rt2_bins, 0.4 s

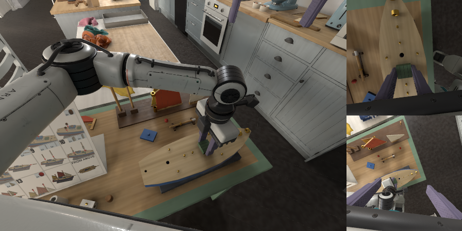R 501 -121 474, 0 0 -100, 0 -100 0, 128. L 390 -60 124, -1 0 -100, -85 -52 0, 40. Base. Head 9 51. Camera 145 12 568, 62 10 -77, 16 -99 0

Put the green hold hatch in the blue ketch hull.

0 128 128 128 128 128 128 0 128 128 124 128 128 128 186 128 128 128 128 128
